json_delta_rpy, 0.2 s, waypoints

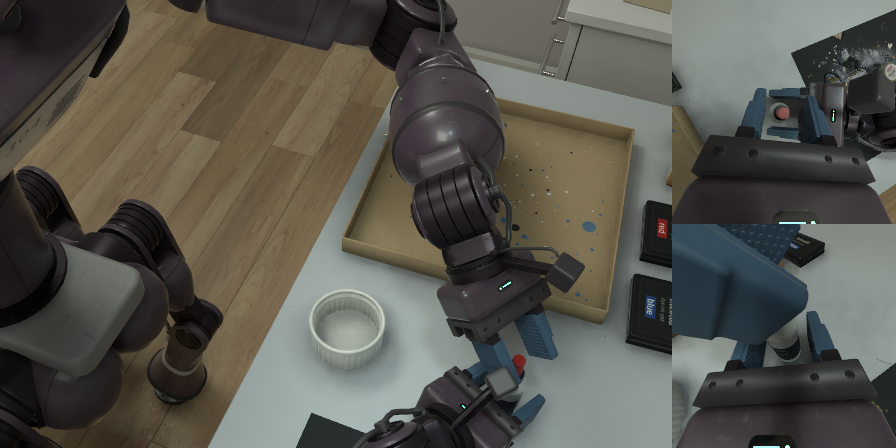R 798 -13 795, 46 84 -29, 88 -48 1, 52. L 798 -15 870, 61 -40 -69, -54 -84 0, 42. Camera 758 -436 1546, -23 59 -77, 93 37 0

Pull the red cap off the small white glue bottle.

{"right": {"position": {"x": -0.2, "y": -0.2, "z": -0.2}, "rotation": {"roll": 0.2, "pitch": -0.1, "yaw": -0.7}, "grip": 0.29}, "left": {"position": {"x": 0.0, "y": -0.2, "z": 0.3}, "rotation": {"roll": -0.1, "pitch": -0.1, "yaw": -0.5}, "grip": 0.02}}
